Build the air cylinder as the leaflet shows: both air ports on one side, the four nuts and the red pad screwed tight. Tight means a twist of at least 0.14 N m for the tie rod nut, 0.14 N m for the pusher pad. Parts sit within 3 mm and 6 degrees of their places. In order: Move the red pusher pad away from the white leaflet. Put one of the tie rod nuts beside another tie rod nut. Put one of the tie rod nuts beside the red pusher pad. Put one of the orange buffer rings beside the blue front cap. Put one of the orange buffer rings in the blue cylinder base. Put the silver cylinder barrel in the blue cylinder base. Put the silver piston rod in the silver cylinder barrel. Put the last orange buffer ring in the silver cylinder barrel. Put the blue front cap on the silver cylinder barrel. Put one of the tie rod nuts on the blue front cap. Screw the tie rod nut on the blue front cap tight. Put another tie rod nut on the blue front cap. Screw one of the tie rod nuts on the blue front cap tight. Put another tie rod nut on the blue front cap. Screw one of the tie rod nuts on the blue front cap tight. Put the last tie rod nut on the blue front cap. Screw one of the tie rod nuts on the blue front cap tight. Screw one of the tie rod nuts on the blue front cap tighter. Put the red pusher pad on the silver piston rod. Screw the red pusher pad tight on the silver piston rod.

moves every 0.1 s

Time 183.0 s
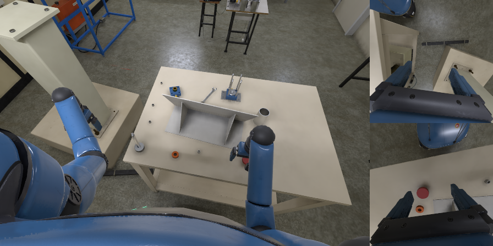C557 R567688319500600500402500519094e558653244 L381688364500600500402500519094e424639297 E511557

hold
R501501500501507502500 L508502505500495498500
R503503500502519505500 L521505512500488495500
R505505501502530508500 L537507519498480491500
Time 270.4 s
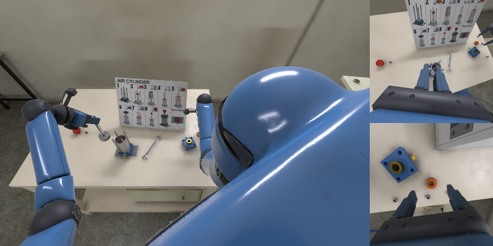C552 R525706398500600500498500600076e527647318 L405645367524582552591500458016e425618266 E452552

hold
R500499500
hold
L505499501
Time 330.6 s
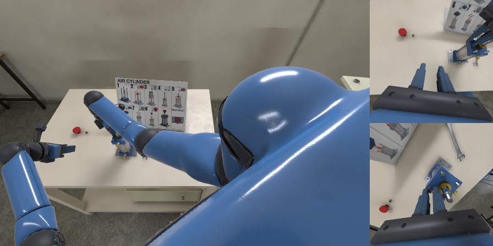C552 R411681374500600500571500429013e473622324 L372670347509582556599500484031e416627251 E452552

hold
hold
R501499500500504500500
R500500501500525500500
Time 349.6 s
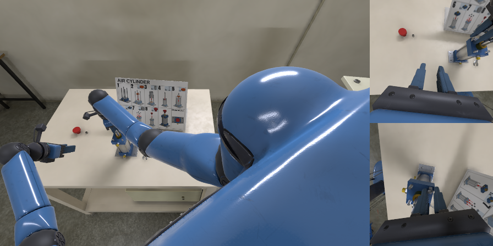C552 R415681376500600499463501593018e476623324 L372671347509582556599500484031e417627250 E452552

R519463512501516500500
R540459519502527501500
R506494493500500501497 B500500500
hold
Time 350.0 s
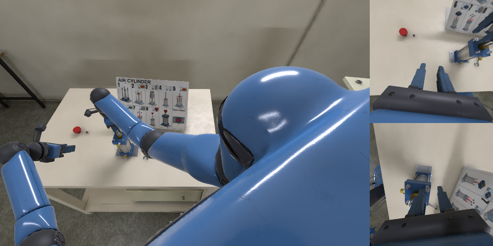C552 R416680377498600501469498595027e478625323 L372671347509582556599499484031e417627250 E452552

hold
hold
hold
hold
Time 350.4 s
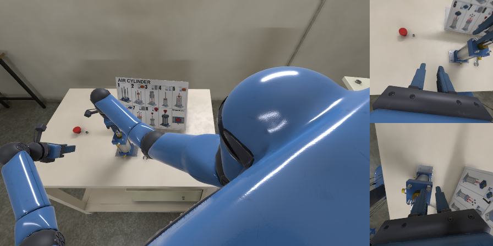C552 R416680377498600501469499595023e479625323 L372671347509582556599499484031e417627250 E452552

R505496496499500498500
R504496497
R503497497
R502497497
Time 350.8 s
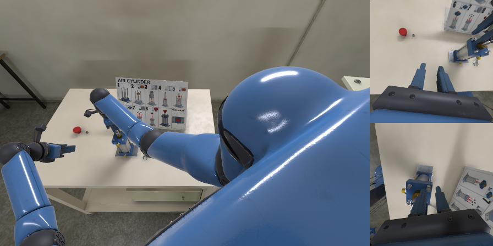C552 R415680378498600501469499595024e477624324 L372671347509582556599500484031e416627251 E452552

R502498498
hold
R502498498499500499497
hold
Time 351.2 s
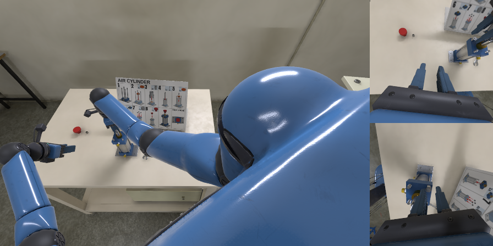C552 R415680378499600500469499595024e476624325 L372671347509582556599500484031e416627251 E452552

R502498497499501498500
hold
hold
R502495499
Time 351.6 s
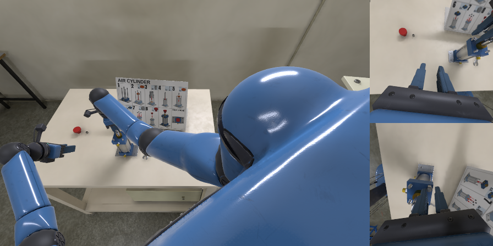C552 R415680378500600500469500595020e476623325 L372670347509582556599500484031e416627251 E452552

R502492499
R501487499
R500482499
R498477502500500500500
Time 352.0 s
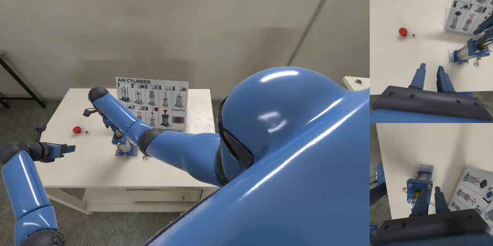C552 R416679377501600500469501595020e477623324 L372671347509582556599499484031e417627250 E452552

R496477503
R497491502
R496497503
R497500503
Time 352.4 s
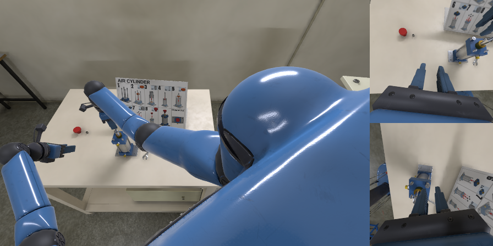C552 R413672380501600499469501595021e473619328 L372670347509582557599500484031e415628252 E452552

R499501502
hold
hold
hold
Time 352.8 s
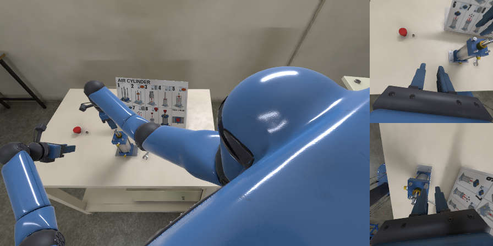C552 R413672380501600499469501595021e473618328 L372671347509582556599500484031e416627251 E452552

hold
hold
R501499500
hold
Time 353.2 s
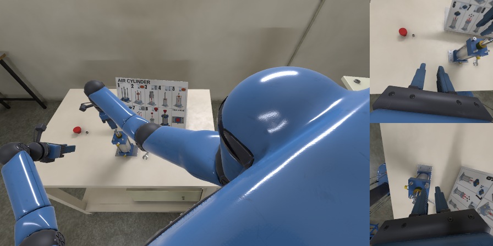C552 R413672380501600499469501595021e473619328 L372670347509582556599500484031e416627251 E452552

hold
hold
hold
R516500506500500500513
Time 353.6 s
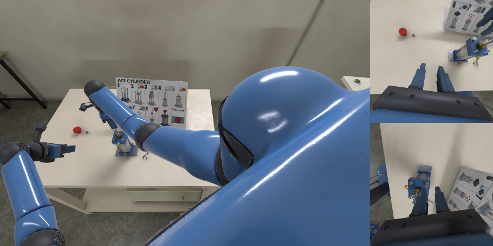C552 R414672380501600499469501595021e473619328 L372670347509582556599500484031e416628252 E452552

R533502512
R547505512500501500500
R557508508500503500500
R561510501499505500500
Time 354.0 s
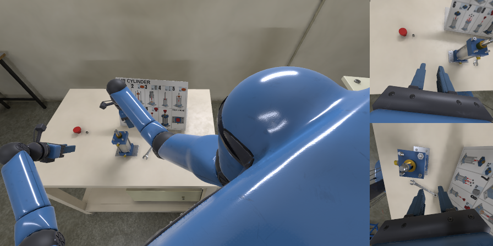C552 R433674384500600499471501596034e486630326 L372670347509582556599500484031e416627251 E452552

R560511493499506499500
R559513488500507499500
R558515485500508499500
R558517485500508499500
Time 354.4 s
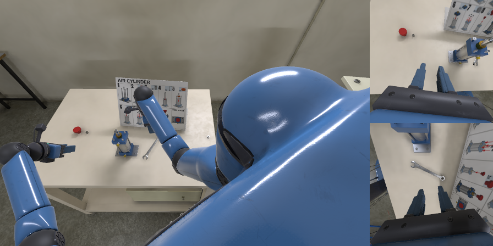C552 R459679380500600499481501598034e503643318 L372670347509582556599500484031e416627251 E452552

R558518487500508499500
R559518489500507500500
R559517491499507500500
R559516491499507499500
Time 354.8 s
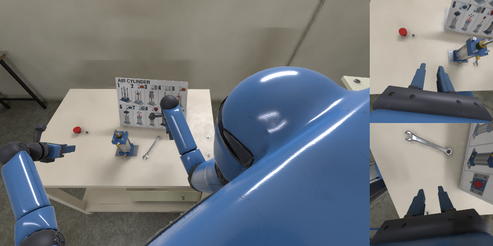C552 R488688375500600498494501600034e517651306 L372670347509582556599500484031e416627251 E452552

R559514491500507499500
R559514489500507499500
R558515486500508499500
R556519484500508499500
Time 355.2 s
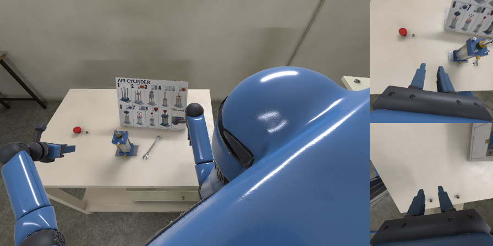C552 R515695369500600499506501600034e526654294 L372670347509582556599500484031e416627251 E452552

R552523483500508499500
R544528485500508499500
R533530489500507499500
R518527494
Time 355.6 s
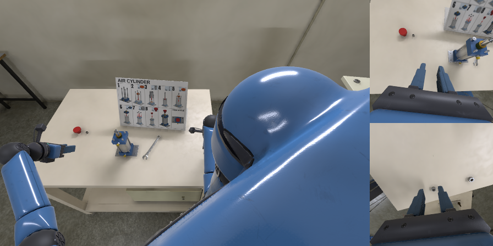C552 R532707363500600498516502599034e528655285 L372670347509582556599500484031e415627252 E452552

R506520498
R501512500501501500500
R500505500
R500501500500500500500
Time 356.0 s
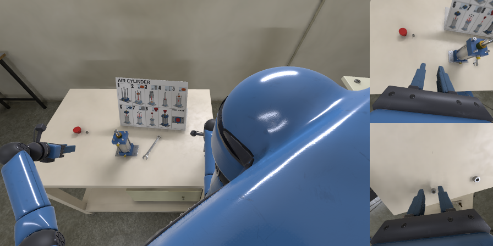C552 R533712363500600499517501598034e529655283 L372670347509582556599500484031e416627251 E452552

hold
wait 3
R500500500
R500501501
hold
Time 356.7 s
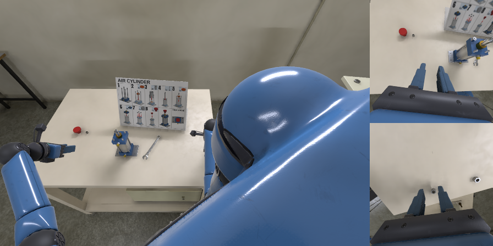C552 R533712363500600499517501599034e529655284 L372670347509582556599500484031e416627251 E452552

hold
R500499500
hold
R500504500
R502513501
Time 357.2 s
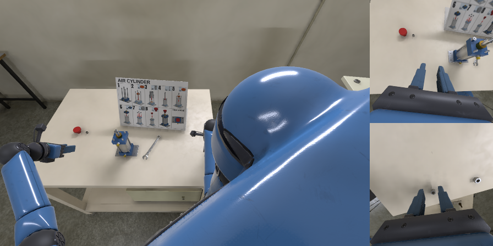C552 R533714364500600499517501599034e529655284 L372670347509582556599500484031e416627251 E452552

R503517502
R502514501
R501509500
R500504500
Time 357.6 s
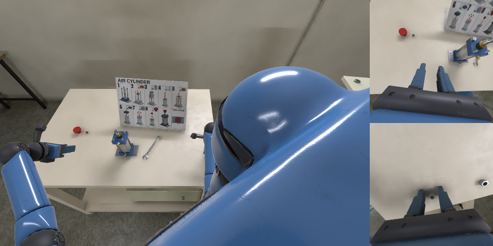C552 R533719364500600499517501599034e529655285 L372670347509582556599500484031e416627251 E452552

hold
hold
hold
R500500500500500500466
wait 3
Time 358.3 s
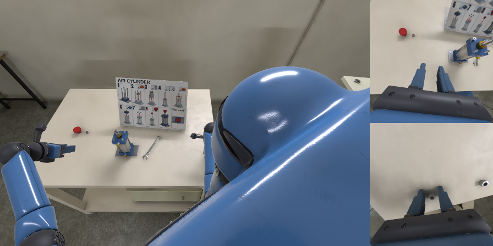C552 R533719364500600499517501599034e529655285 L372670347509582556599500484031e416627251 E452552

hold
hold
hold
hold
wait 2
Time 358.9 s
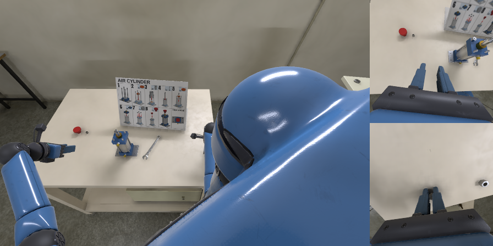C552 R533719364500600499517501599012e529655285 L372670347509582556599500484031e416627251 E452552

R500483499500499500500
R498467500500495500500
R488466501500479500500
R477471503500462500500
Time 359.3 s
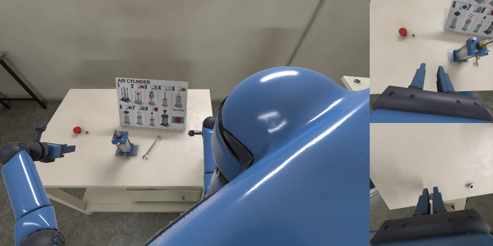C552 R531709364500600499502501600012e528655285 L372670347509582556599500484031e416627251 E452552

R470476504500455500500
R467480505499454500500
R463482505499454500500
R459484505500454500500
